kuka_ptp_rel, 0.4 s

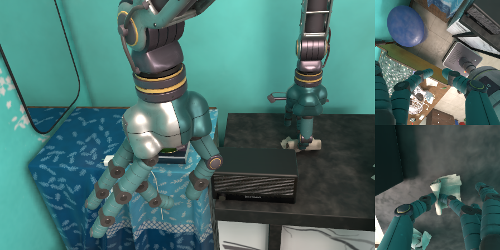R joints 25 30 -38 129 36 12 -2, 290 -585 999, 0 0 -100, 4 -100 0, 0, tips 0 -16 232, 37 125 232, 0 13 234, -37 124 232. L joints -28 33 -3 105 -20 54 70, 596 -35 1272, 0 0 -100, -86 -51 0, 26, tips 0 29 232, 37 -164 207, 0 -25 235, -37 -164 207. Torso joints 306. Camera 444 443 1770, 20 -81 -56, -98 -17 -10

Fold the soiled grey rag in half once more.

R: PTP_REL {A1 4.61, A2 0.99, A3 7.13, A4 2.57, A5 2.54, A6 -5.72, A7 -1.58}
R: GRIP(0.0)
L: GRIP(26.3)
